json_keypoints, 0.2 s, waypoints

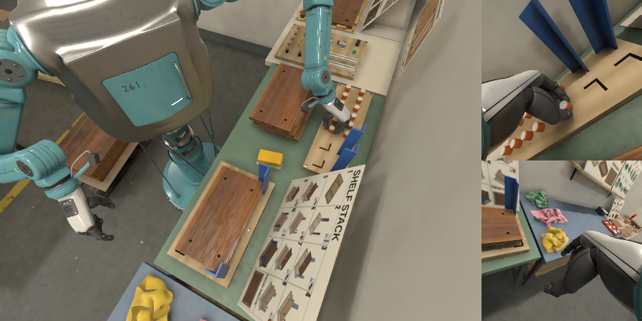R 375 -252 180, 2 18 -98, 95 -31 -3, 47, tips 15 4 124, 15 89 126, 6 44 74. L 375 510 44, 0 0 -100, -78 -63 0, 13, tips 15 -31 124, 24 -60 126, 6 -59 126. Base. Camera 687 21 808, -42 16 -89, 47 88 -6
{"right": {"points": [372.2, -273.4, 297.8, 343.1, -241.8, 180.8, 406.7, -262.4, 178.6], "thumb": [14.9, 4.3, 124.1], "index": [15.2, 88.9, 125.8], "middle": [5.9, 43.6, 74.4]}, "left": {"points": [374.8, 510.0, 163.9, 362.1, 499.3, 43.8, 388.2, 520.3, 43.9], "thumb": [14.9, -31.3, 124.5], "index": [23.9, -60.2, 125.6], "middle": [6.5, -59.2, 125.9]}, "base": [0.0, 0.0, 0.000]}

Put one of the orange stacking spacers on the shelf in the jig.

{"right": {"points": [372.0, -273.1, 297.9, 343.0, -241.6, 181.0, 406.4, -262.1, 178.7], "thumb": [15.0, 4.4, 124.5], "index": [15.1, 88.2, 125.5], "middle": [5.9, 43.6, 73.7]}, "left": {"points": [374.8, 510.0, 163.7, 367.4, 503.6, 43.7, 383.0, 516.1, 43.7], "thumb": [16.7, -41.0, 122.4], "index": [22.9, -57.2, 124.7], "middle": [6.3, -54.2, 124.4]}, "base": [0.1, -0.1, 0.000]}
